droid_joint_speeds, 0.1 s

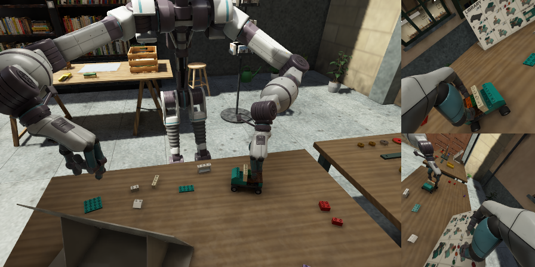R joints 74 55 -61 70 103 -70 -52, 766 -428 318, 0 0 -100, 52 86 0, 26, tips 22 26 153, 22 90 155, 9 54 92. L joints 50 47 -67 104 36 -52 36, 642 146 83, 0 0 -100, -91 41 0, 15, tips 22 -34 152, 23 -84 154, 9 -56 79. Torso joints 568. Base. Camera 1313 -267 723, -83 23 -52, 27 96 -1

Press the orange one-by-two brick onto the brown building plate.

[0.00, 0.00, 0.00, -0.01, 0.00, 0.00, 0.00, 0.79, 0.000, 0.000, 0.000, 0.000, 0.000, 0.000, 0.000, 0.000, 0.000, 0.05, 0.04, 0.03, 0.06, 0.07, -0.06, -0.02, 0.88, -0.001, 0.014, 0.001, 0.000, 0.000, 0.000, 0.000, 0.000, 0.000, 0.001, 0.000, 0.000, 0.00]
